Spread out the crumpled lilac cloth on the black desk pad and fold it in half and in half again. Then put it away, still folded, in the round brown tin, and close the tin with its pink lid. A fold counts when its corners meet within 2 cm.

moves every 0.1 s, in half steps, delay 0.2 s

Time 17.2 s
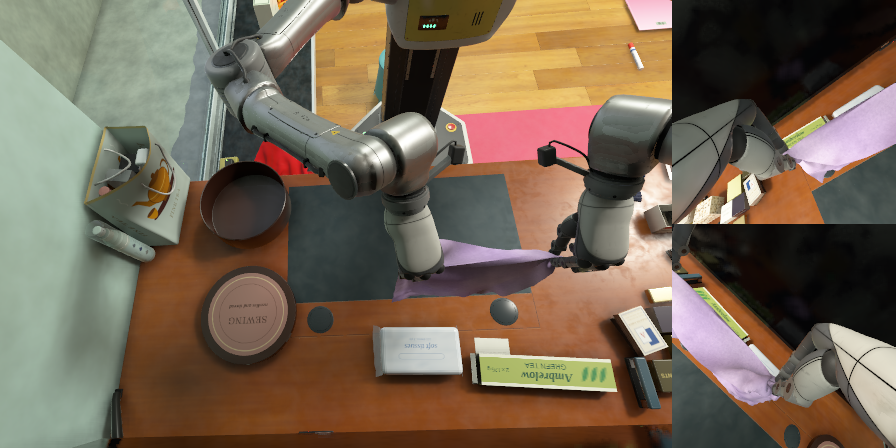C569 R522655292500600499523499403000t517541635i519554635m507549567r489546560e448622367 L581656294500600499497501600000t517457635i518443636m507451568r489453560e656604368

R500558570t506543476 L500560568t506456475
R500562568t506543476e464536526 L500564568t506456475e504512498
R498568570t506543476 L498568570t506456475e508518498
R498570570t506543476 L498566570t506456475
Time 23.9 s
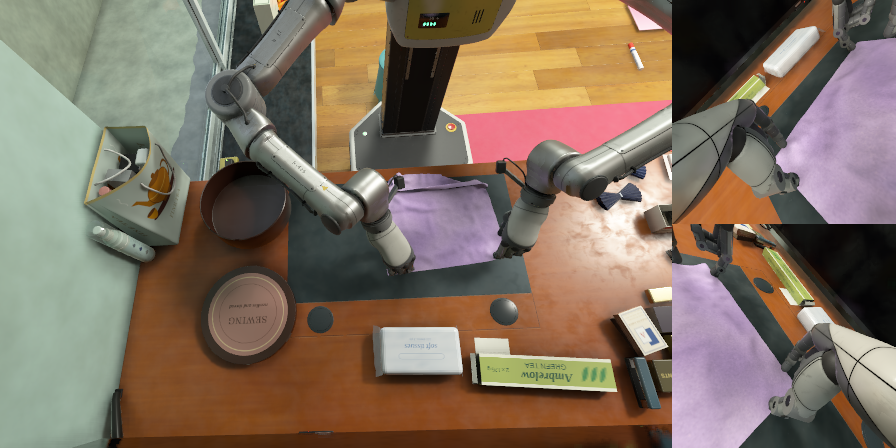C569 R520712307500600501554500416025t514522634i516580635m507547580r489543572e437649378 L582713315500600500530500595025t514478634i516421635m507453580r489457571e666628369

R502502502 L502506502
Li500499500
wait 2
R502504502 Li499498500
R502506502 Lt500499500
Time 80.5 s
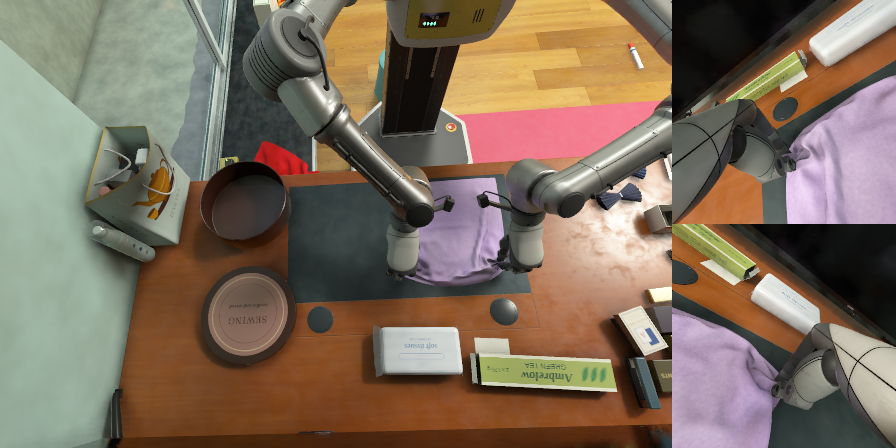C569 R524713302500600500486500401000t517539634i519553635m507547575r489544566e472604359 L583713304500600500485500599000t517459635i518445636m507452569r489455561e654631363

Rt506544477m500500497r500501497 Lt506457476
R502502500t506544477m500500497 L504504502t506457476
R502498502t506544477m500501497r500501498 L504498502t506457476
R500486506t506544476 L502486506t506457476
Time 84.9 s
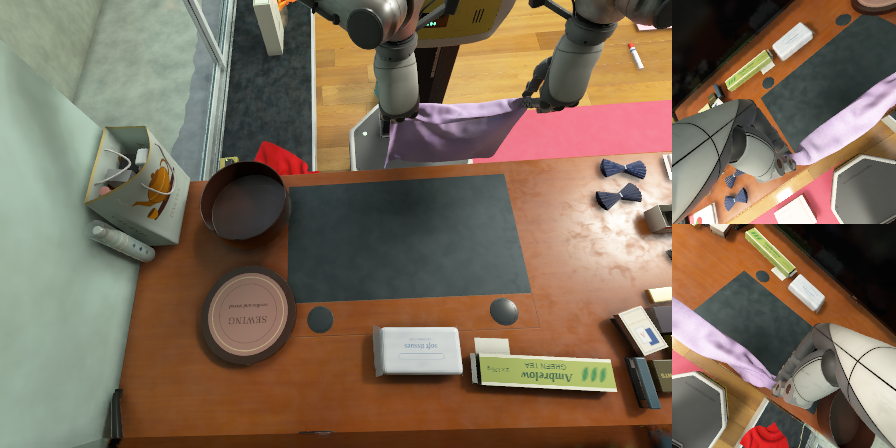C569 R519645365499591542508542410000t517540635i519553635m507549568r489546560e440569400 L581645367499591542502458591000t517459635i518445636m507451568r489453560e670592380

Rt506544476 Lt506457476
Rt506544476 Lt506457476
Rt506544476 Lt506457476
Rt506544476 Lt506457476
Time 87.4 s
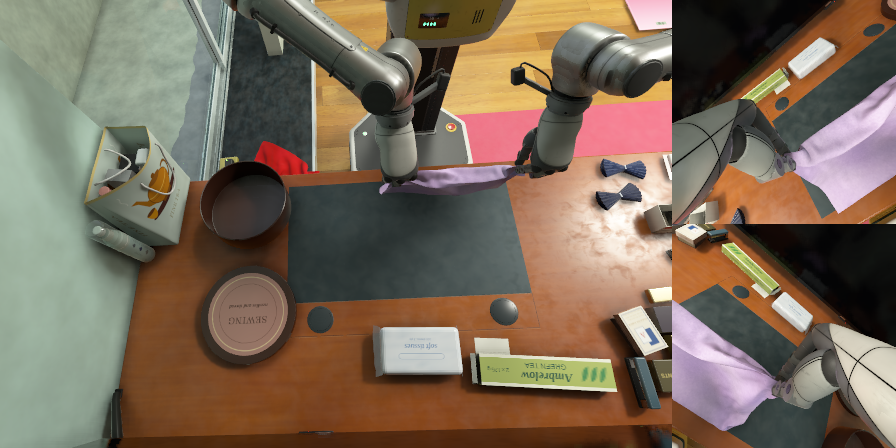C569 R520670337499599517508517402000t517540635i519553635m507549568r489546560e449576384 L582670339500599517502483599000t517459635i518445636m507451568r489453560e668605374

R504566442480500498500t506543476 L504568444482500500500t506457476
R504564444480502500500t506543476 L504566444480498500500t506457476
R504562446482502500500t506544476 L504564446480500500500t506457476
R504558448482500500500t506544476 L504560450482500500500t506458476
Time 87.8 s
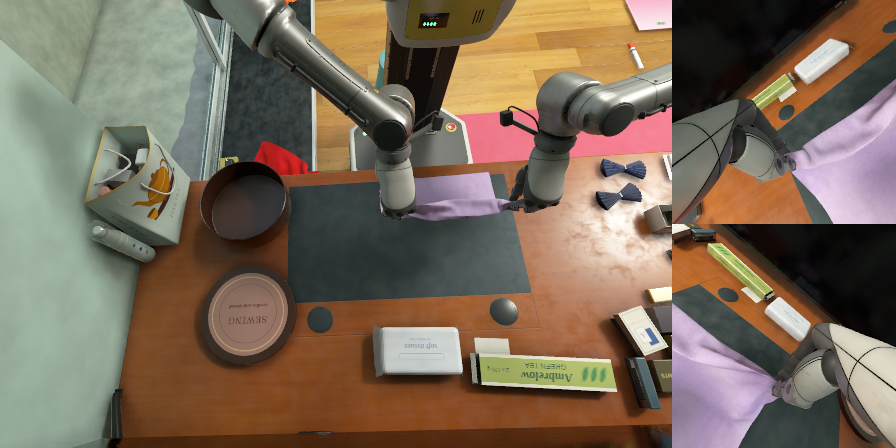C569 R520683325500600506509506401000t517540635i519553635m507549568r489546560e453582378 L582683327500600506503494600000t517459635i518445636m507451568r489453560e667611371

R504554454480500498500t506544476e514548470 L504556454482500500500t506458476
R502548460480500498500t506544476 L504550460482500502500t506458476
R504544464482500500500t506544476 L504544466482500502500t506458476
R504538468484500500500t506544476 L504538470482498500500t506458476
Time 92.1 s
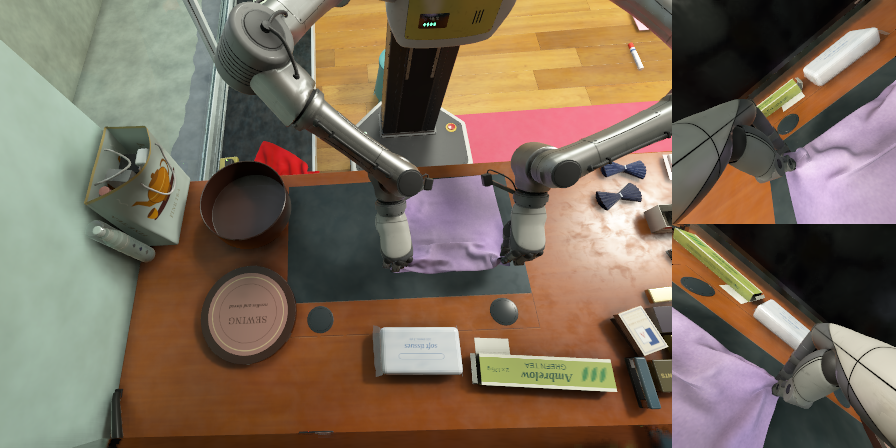C569 R521708303500598482508482402000t517540634i518554635m507549568r489546560e460604364 L583708305501598482502518598000t517458634i518444636m507451568r489453560e661629367

R502522502524500500500t503529486i505473485m500499503r500499502 L502522500522498502500t503472486i506529484m500501502r500501502
R502516498518500502500t499503497i500503498m500498508r500498506 L502518498518500502500t499499497i500498498m500501506r500503507
R502506494510500500500t497483499i497527501m500499507r500497508 L502510496510500502500t497519500i499477500m500501511r500501508
R502502494t497479500i498527500m500500507r500498507 L504504494504500500500t496522501i498474500r500501506
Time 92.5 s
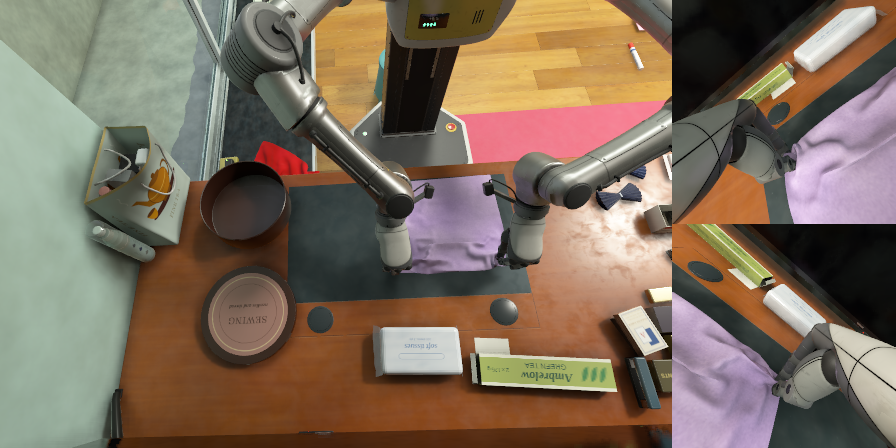C569 R521713304500600498509498400000t517540634i518555635m507548570r489545562e464603363 L583713306500600498502502600000t517459634i518444636m507452569r489454562e659630366

R500502494502500500500t497480501i499522500m500501504r500500505 L504502494t496520501i498474500m500500505r500501505
R500502492t499492501i500509499m500500502 L504504492t499507500i499481499
R500500492t500499500m500500502 L504504492
R500500494e504502498 L504502492t500499500
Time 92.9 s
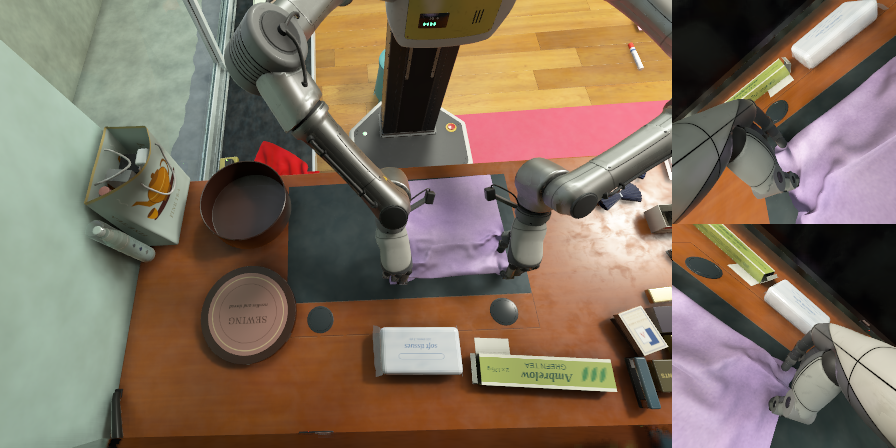C569 R521713302500600502509502400028t514520634i517582635m507548578r489543571e465603362 L583713304500600502502498600028t514480634i516418635m507453580r490456571e658631365

R500500492t500501500i499500500 L506502492t501494500i500497501
R500500492m500500501 L506502492t502486498i501511501m500500499r500500498
R500500492t500507499i500495500m500499500 L504502492t502474494i502525497m500500497r500500497
R502500492t501517497i502485498m500500497r500500497 L504504494t504466488i504537491m500500496r500500497
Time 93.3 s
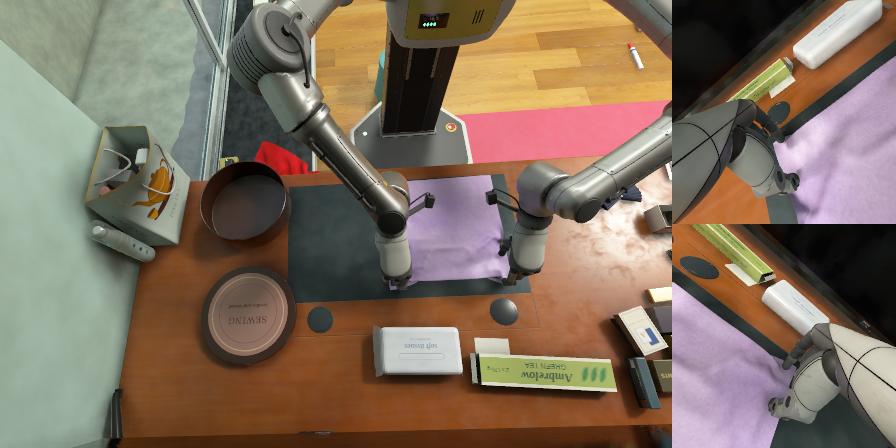C569 R520713300500600502509502400028t514520634i516583635m507547580r489544571e467603361 L583713302500600502502498600025t515474634i517413635m507453580r489457571e658631365

R502500494t502525494i503477495m500500496 L504504494t497514502i499496501m500500502r500500502
R500500494t501516497i502485497r500500497 L504500492m500500502
R500498494t499504500i500496500m500500497r500500497 L504498492t495527505i497479504m499500502
R500498494t498496502i499504502m500500497r500500497 L504500494t498514501i498486502m499500501
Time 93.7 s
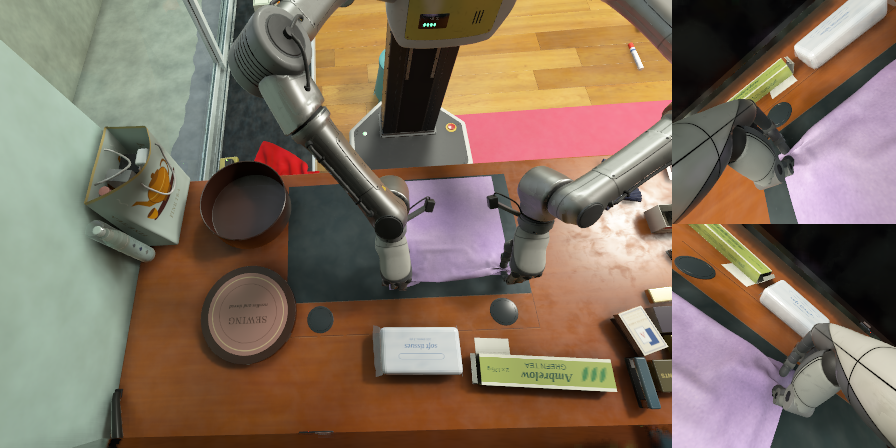C569 R520714298500600502509502400000t517541630i518564632m507547577r489544568e467604361 L584714300500600502502498600005t516464632i518432633m507453578r490457570e657631365

R502488494498500500500t498495502i499505502m500500497r500500497 L504490494t499506500i499489501m500500501
R502474496t499496502i499504502m500500497r500501497 L504476496t500499500
R500456504498500500500t498488502i499508502m500500503r500500506 L502458504498500500500t501496500i500501500
R498444514498498500500t498486502i499510502r500499506 L502444514496502500500i501506500
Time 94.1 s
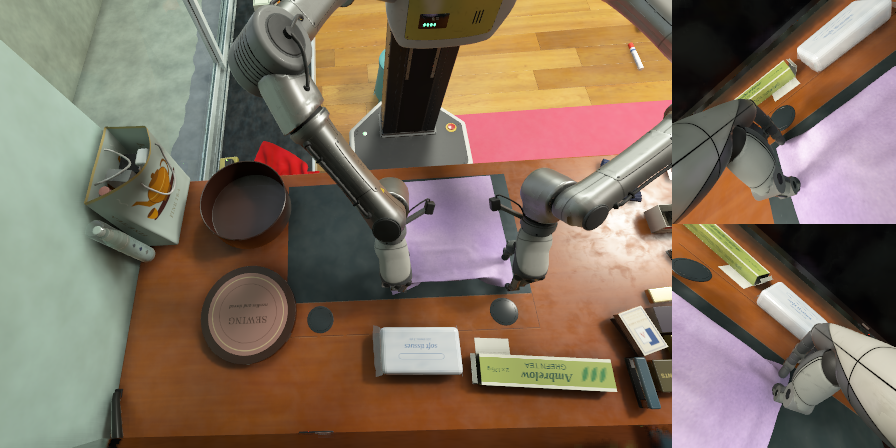C569 R520712296500600501509501400002t517538632i518567633m507547573r489544565e467603361 L584712298500600502502498600034t513483634i515413636m507453580r489457572e657631364

R496436532498496500500t498486501i499511501r500499506 L504436532498504500500i501507500e516456510
R494434550498494500500m500500502r500500502 L508436552500506500500e524450516
R492434564500492500500m500500502 L508434564500508500500
R490434572502492502500m500500504 L508434570500508500500
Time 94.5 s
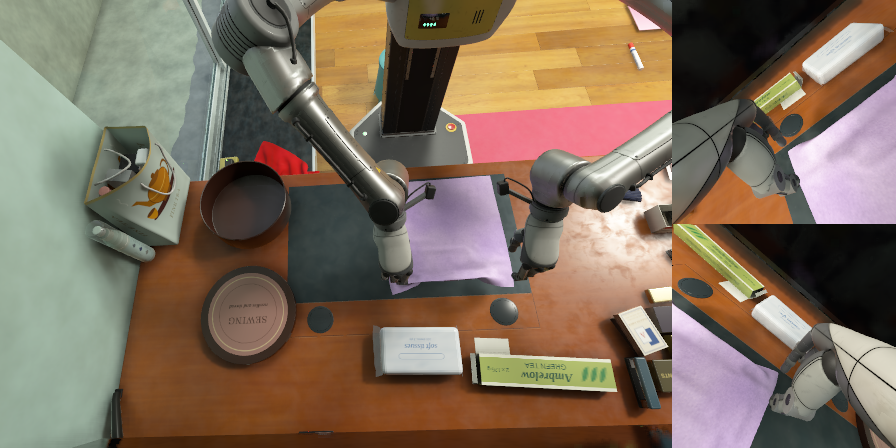C569 R519699301501600499511499401023t514523634i516579636m507547576r489543571e463595365 L585700303500600500504500600028t514480634i516418636m507453580r489457572e660623366

R490440576502492502500e460452548 L506438576502508500500
R492448580502490500500e458458550 L506448580502510500500
R494460586502490500500e456468550 L504460586502510500500
R494470592502490500500e456478550 L502468592502510500500
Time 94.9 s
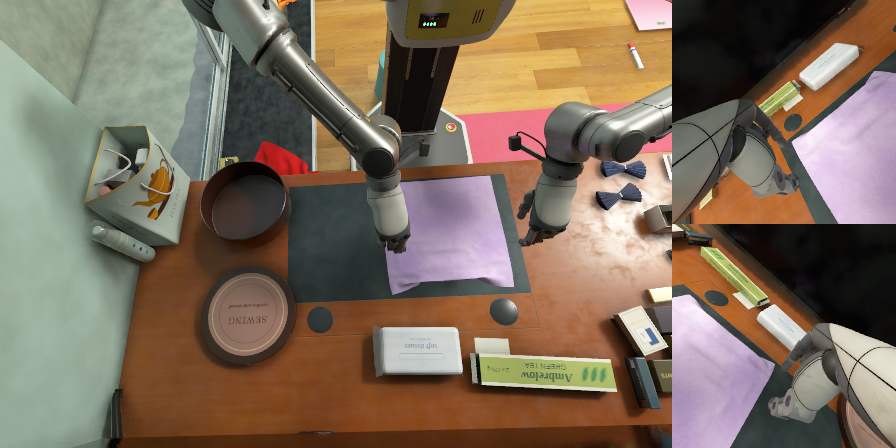C569 R516686316500600499517499401026t514521634i516581636m507547580r489543571e454584376 L586686318500600499510501599027t514480634i516419636m507453580r489457572e668613372

R494474594502490502500e456482548 L502474592502510500500
R494478590502490502500e460486546 L502476588502510500500
R496484570504492500500e468490538 L502482570502508500500
R498490548504494500500 L502490548
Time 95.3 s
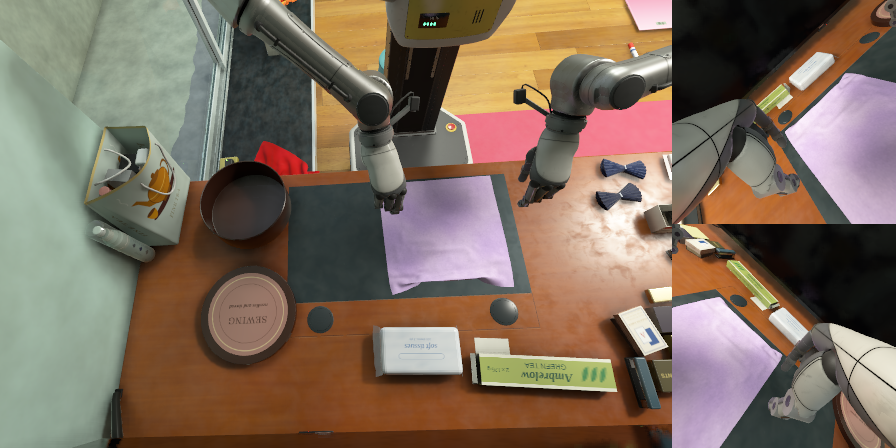C569 R515678335500600498524498403026t514521634i516581636m507547580r489543571e445577387 L586679337500600499518501598027t514480634i516419636m507453580r489457572e675607379

R500496524 L502496522502502500500
R502500508 L502500508
hold
hold
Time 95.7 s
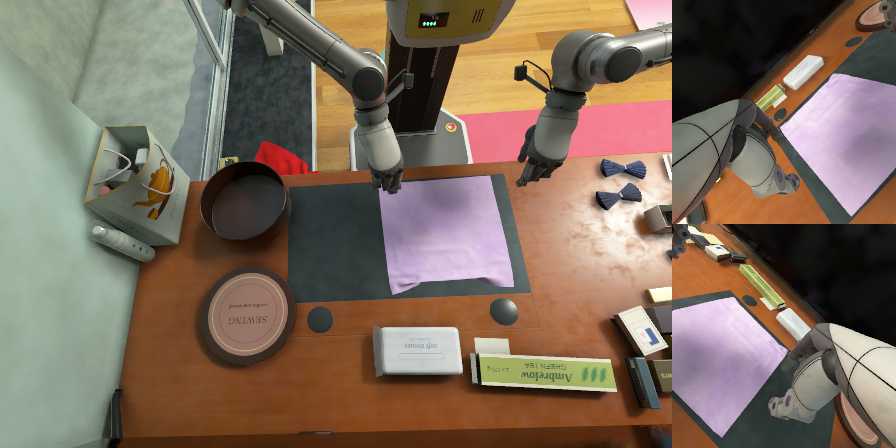C569 R514676344501600500528499404026t514521634i516581636m507547580r489543571e441576392 L587677346500600499521501598027t514480634i516419636m507453580r489457572e677604381

R504508496500502500500t500499500i500501500 L500510496500498500500t500502500i500498500
R506520486500506500500t500497500i500503500 L498522488500494500500t500503500i500497500
R510538474500508500500 L498538476502490500500
R512552462500512500500 L496552466500486500500t500501500
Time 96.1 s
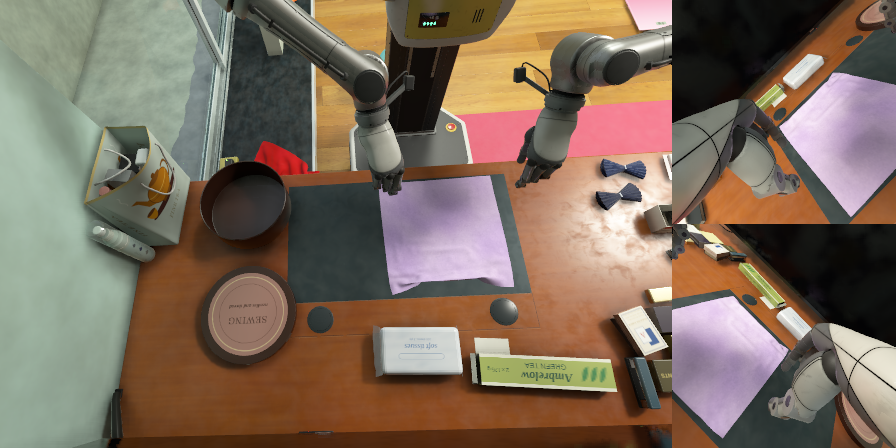C569 R514678343501600500526500404027t514520634i516581636m507547580r489543571e441576392 L586678345500600499519501598029t513480634i516418636m507453580r489457572e677604381

R514564454500514500500 L494566458500482500500
R516572450498516500500 L494572452498480500500
R514576450498516500500e542554440 L492574454498480500500
R514572454498514500500e538554448 L492572460498482500500
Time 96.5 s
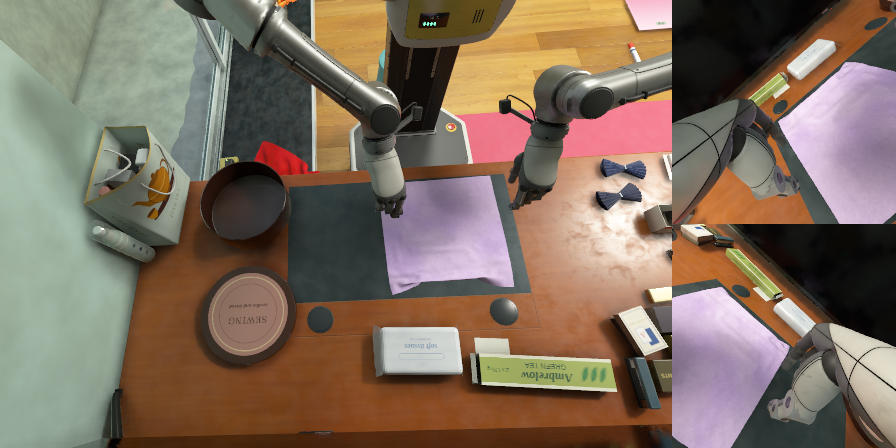C569 R517690334501600501517501402031t513518634i516584636m507547580r489543571e448583381 L585691337500600501508499600031t513482634i516416636m507453580r489457572e672612375

R512564466498512500500 L496566470498486500500
R508556478498508500500 L498558480498490500500
R504546490498504500500 L500546490498494500500
R502536498 L500536498
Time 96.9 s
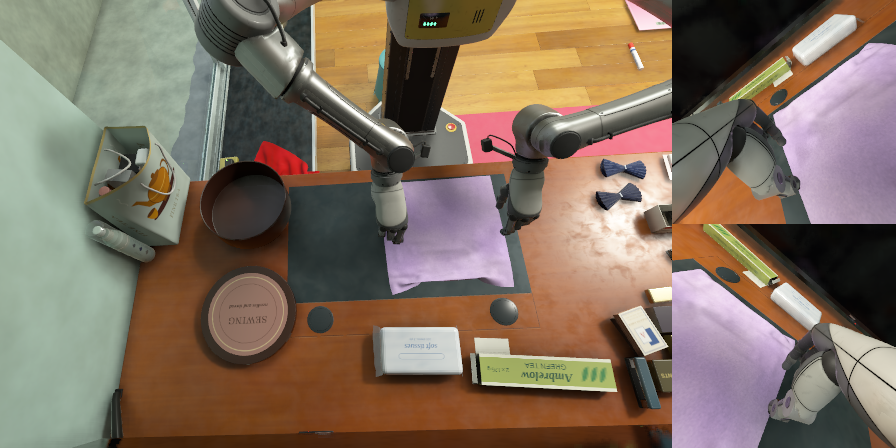C569 R519705324500600501508501400031t513518634i516584636m507547580r489543571e456594369 L583706328500600501496499600031t513482634i516416636m507453580r489457572e664623368

R502524502 L502524502
R502512500 L502514502
R502506502 L502506502
L502502502
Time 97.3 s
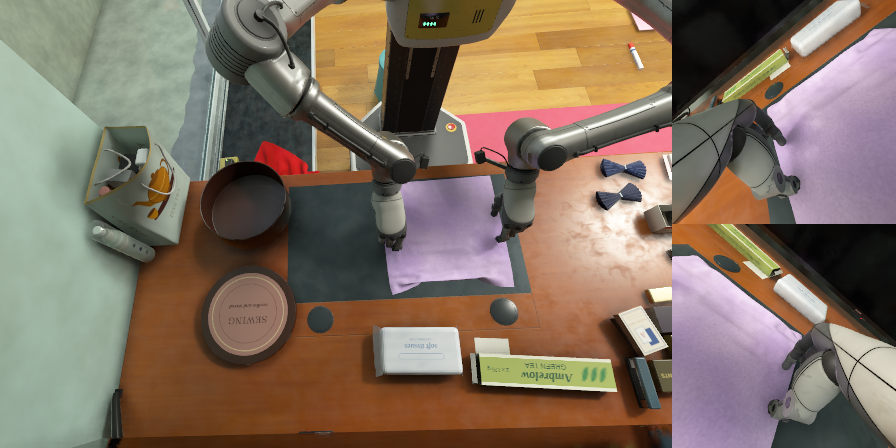C569 R519713323501600500507500400031t513518634i516584636m507547580r489543571e458601366 L583713327500600500494500600031t513482634i516416636m507453580r489457572e662628367

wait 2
R502500500 L502502502
R502502500 L502504502i500500499
R502504502 L502506502
R502506502
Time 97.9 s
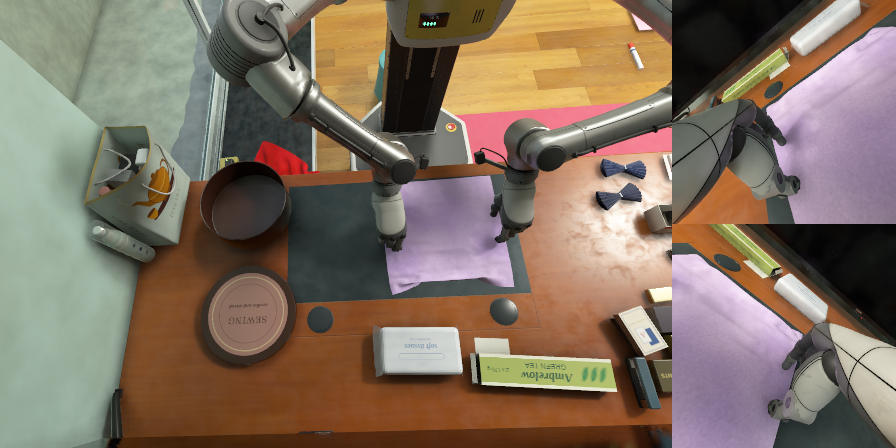C569 R519713323501600500506500400031t513518634i516584636m507547580r489543571e458601366 L583713327500600500494500600031t513482634i516416636m507453580r489457572e662629367

Rt501504500i500496500 Lt501496500i500503500
R500506502t501506500i500495500 L502506502i500504501
Ri500494500 Lt501496500
Ri500494500 L502508500t501496500i500505500
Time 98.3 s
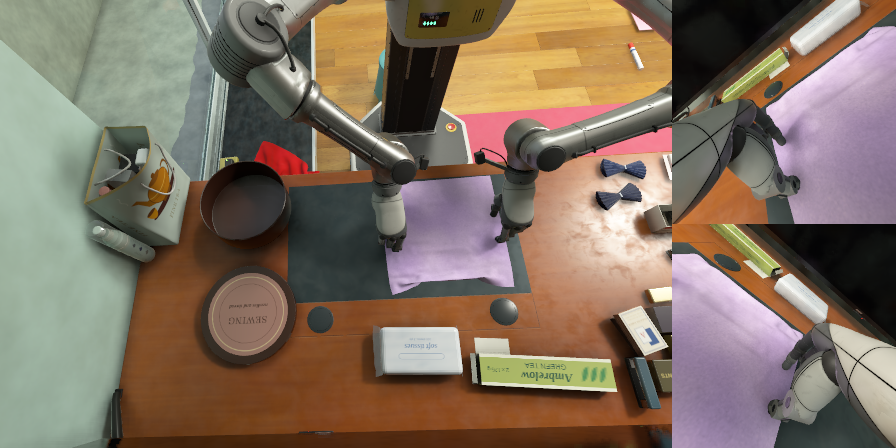C569 R519713323501600500507500400030t513518634i516583636m507547580r489543571e458602365 L583713327500600500494500600031t513482634i516417635m507453580r489457572e662629367

Rt500504500i500494500 Lt501496500i500506500
Ri500494500 L502508502i500506500
R502508502t501504500i501493500 L502506502t501496500i500506500
Rt501505500i501493500 Lt501495500i500506500
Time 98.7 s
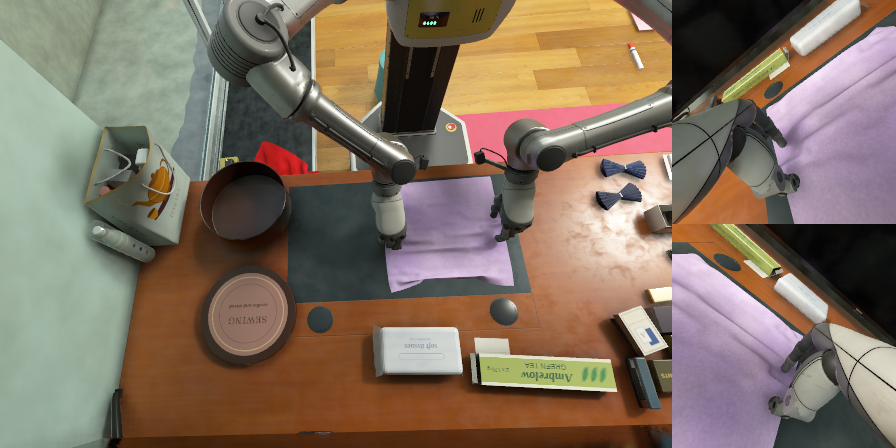C569 R519713323501600500507500400023t514522634i516578636m507547580r489543571e458602365 L583713327500600500494500600027t514479634i516420636m507453580r489457572e662629367

Rt501505500i501492500 Li500507500
R500506504t501505500i501492499 Lt501495500i500507500
Rt501505500i501491499 Lt501495500i501508500
Rt501505500i501493500 Lt501495500i501508499
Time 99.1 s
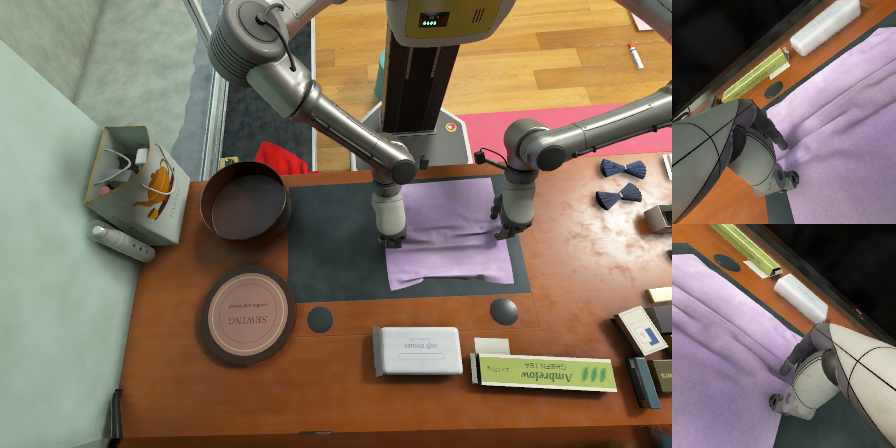C569 R519713323501600500507500400016t515527634i516571636m507547580r489543571e458602365 L583713327500600499494501600019t514475634i516426636m507453580r489457572e662629367

Rt501505500i500495500 Lt501495500i501508499
R502508500t501506500i500494500 Lt501495500i501507500
Rt501506500i500494500 Lt501495500
Rt501506500i501494500 Lt501495500i501506500
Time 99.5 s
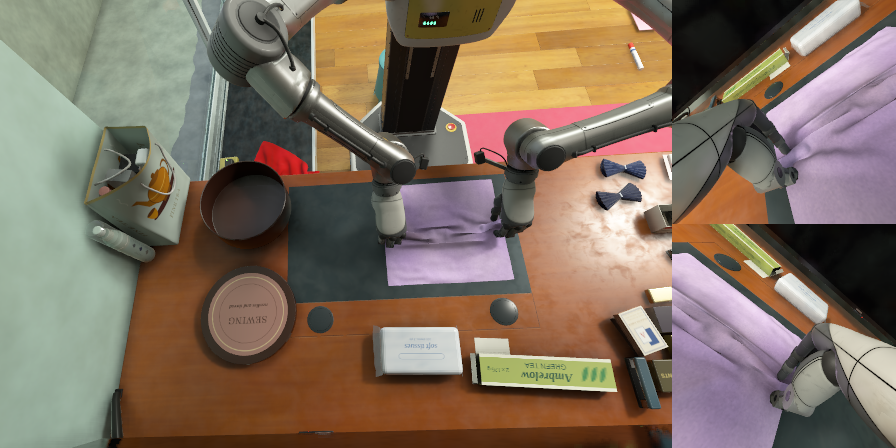C569 R519713323501600500507500400008t515530635i517563636m507547580r489543571e458602365 L583713327500600500494500600011t515471634i517434635m507453580r489457572e662629367

R500506502t501507500i501493499 Lt501495500i501507500
Rt501504500i501493498 Lt501495500i501507499
Rt502517494i503483493m500500498r500500499 L502508502t501494500i501507499
Rt504532486i506470484m500500496r500500497 Lt501494500i501506499
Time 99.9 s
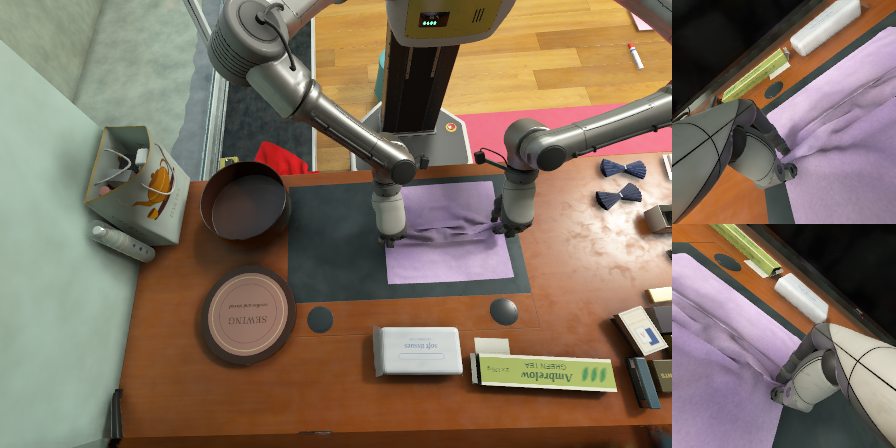C569 R519713323501600500507500400000t516535635i518556636m507547580r489543571e458602365 L583713327500600500494500600002t516465635i518440636m507453580r489457572e662629367

Rt506543477i509460474r500500497 Lt501496500
R502506500t506543477m500500497r500500497 Lt502482494i502516494m500500499r500500498
Rt506543477m500500497r500500497 L502506500t504467485i506530484m500500496r500500497
Rt506544477i509460473m500500497r500500497 Lt506456475i509541473r500500497
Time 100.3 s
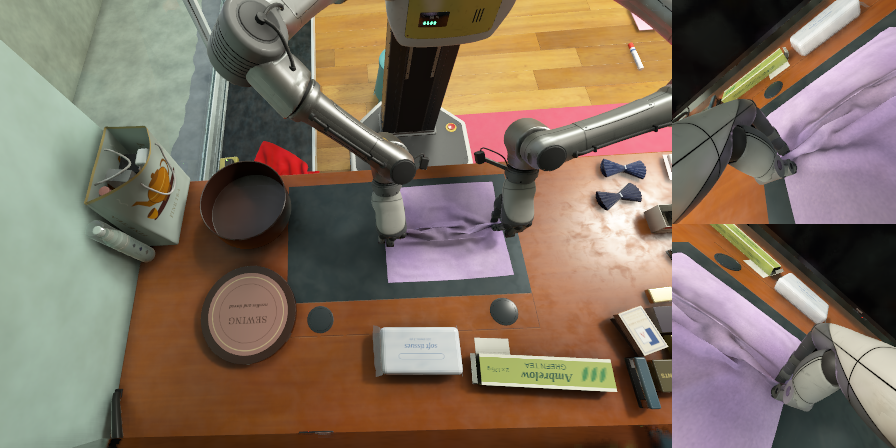C569 R519713323501600500507500400000t516537634i519552635m507547577r489543569e458602365 L583713327500600500494500600000t516462635i519445635m507453580r489457572e662629367

R502506500t506544477m500500497r500500497 Lt506454475i509541472m500500497r500500497
Rt506544477m500500497r500501497 Lt506454475m500500497r500500497
Rt506544477i509460472m500500497r500501497 L502506502t506454475m500500497r500500497
Rt506544477m500500497r500501497 Lt506454475m500500497r500500497
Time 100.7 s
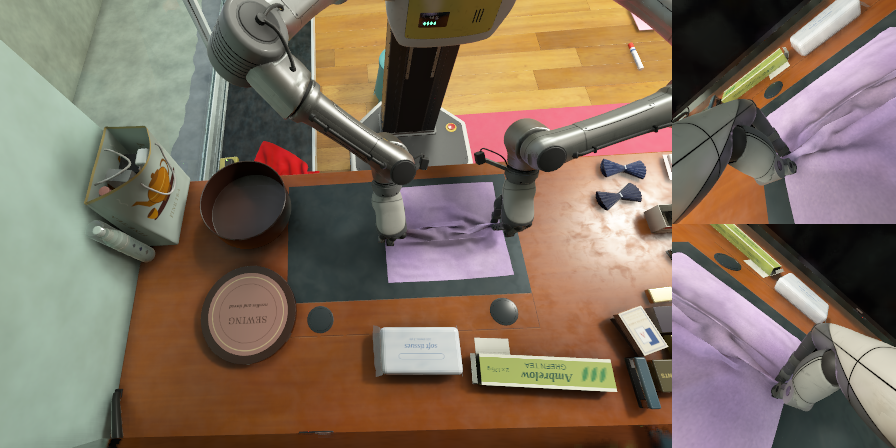C569 R519714323501600500507500400000t516538634i519552635m507547573r490544564e458602365 L583713327500600500494500600000t516462635i518447635m507453576r489456567e662629367

Rt506544477m500501497r500501498 Lt506454475m500500497r500499497
R500504502t506544477 L502504502t506454475m500500497r500499497
R502498502t506544477m500501498r499502499 L500498502t506454475m500500497r500499497
R504484500t506544477 L500486500t506454475m500499497
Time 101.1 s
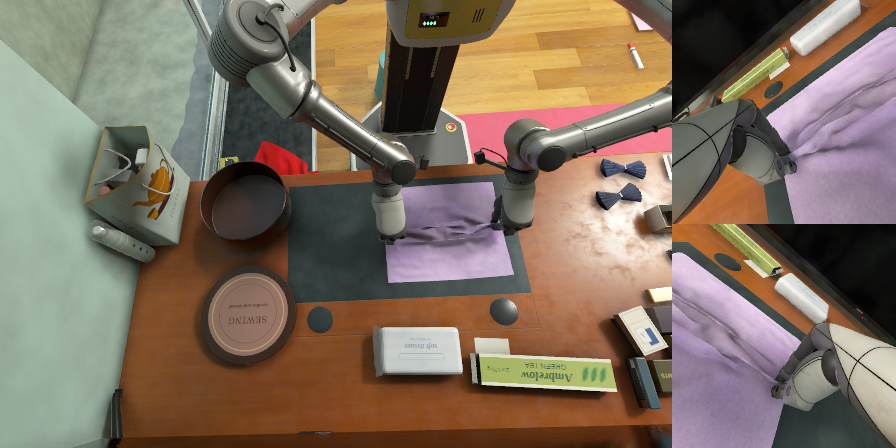C569 R519714323501600500507500400000t516538634i519552635m507547569r489545561e458602365 L583713327500600500494500600000t516462635i519447635m507453572r489456564e662629367

R504468500t506544477 L500468498t506454475r500499499
R504452498t506544477 L500452496t506454475m500499499r499498499
R504440494t506544477 L500442494t506454475
R504434490t506544477 L502436490t506454475
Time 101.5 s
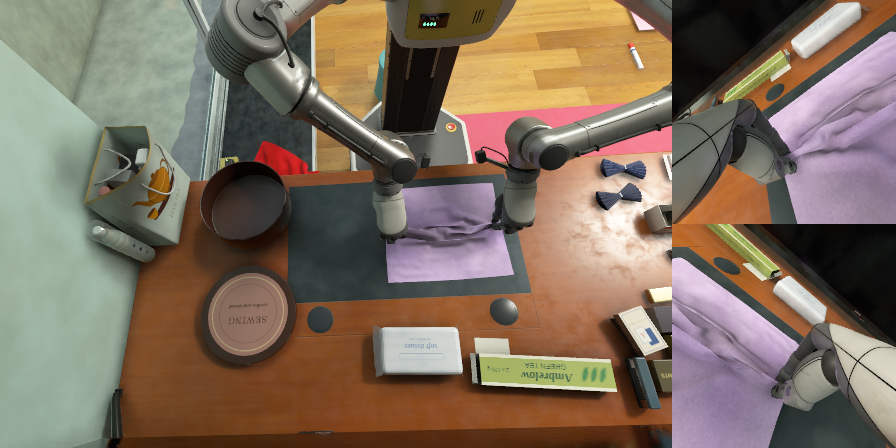C569 R519709323501600500506500400000t516538634i519552635m507548567r488547560e457597367 L583709327500600500494500600000t516462635i519447635m507452568r489455561e663625367

R504430488t506544477 L502430484t506454475
R504430484t506544477 L502430482t506454475
R502428480t506544477e492460526 L502428480t506454475
R502432482t506544477e496464524 L502432478t506454475
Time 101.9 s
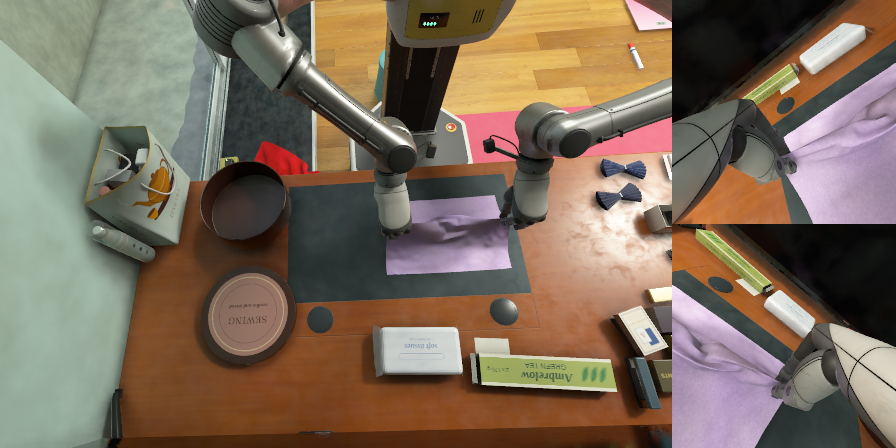C569 R520694320501600500507500400000t516538634i519552635m507548567r488547560e456588372 L583694324500600500494500600000t516462635i519447635m507452568r488453560e664616369

R504440484t506544477 L504442482t506454475
R502454486t506544477 L504454486t506454475
R502468490t506544477 L502468490t506454475
R502482496t506544477 L502482494t506454475
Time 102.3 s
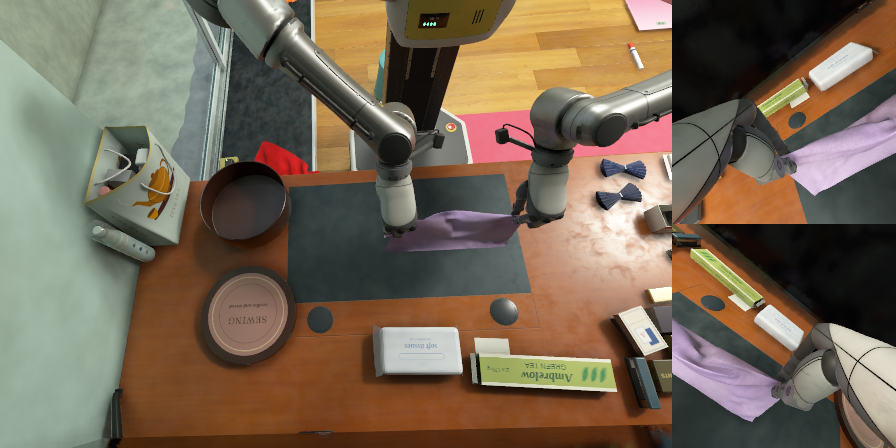C569 R520680316501600500507500400000t516538634i519552635m507548567r488547560e455581377 L583680319500600500494500600000t516462635i519447635m507452568r488453560e664610370

Rt506544477 Lt506454475
Rt506544477 Lt506454475
R502500502t506544477 Lt506454475
Rt506544477 Lt506454475
